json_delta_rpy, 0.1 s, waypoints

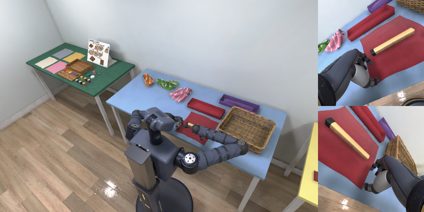R 446 -143 53, -1 -17 -99, 100 0 -1, 29, tips 15 16 124, 15 76 125, 6 44 74, -10 40 66, -22 39 60. L 451 81 41, -1 -17 -99, -100 0 1, 29, tips 15 -15 124, 16 -74 125, 6 -44 74, -10 -40 66, -21 -39 59. Base. Camera -466 -513 1336, 55 48 -69, 58 -81 -10

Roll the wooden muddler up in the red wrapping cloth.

{"right": {"position": {"x": 0.0, "y": 1.0, "z": -21.8}, "rotation": {"roll": 0.4, "pitch": -0.2, "yaw": 0.0}, "grip": 0.28, "thumb": {"thumb_x": 0.1, "thumb_y": 1.6, "thumb_z": -0.5}, "index": {"index_x": 0.0, "index_y": -0.6, "index_z": 0.1}, "middle": {"middle_x": 0.0, "middle_y": 0.0, "middle_z": -0.1}, "ring": {"ring_x": 0.0, "ring_y": 0.2, "ring_z": -0.5}, "little": {"little_x": 0.2, "little_y": 0.0, "little_z": 0.0}}, "left": {"position": {"x": -1.3, "y": 0.4, "z": -14.6}, "rotation": {"roll": 0.4, "pitch": -0.1, "yaw": -0.1}, "grip": 0.26, "thumb": {"thumb_x": 0.0, "thumb_y": -6.5, "thumb_z": -0.5}, "index": {"index_x": -0.1, "index_y": 3.9, "index_z": -0.4}, "middle": {"middle_x": -0.1, "middle_y": 0.3, "middle_z": 0.9}, "ring": {"ring_x": 0.0, "ring_y": 0.1, "ring_z": 0.1}, "little": {"little_x": -0.2, "little_y": 0.0, "little_z": 0.4}}}
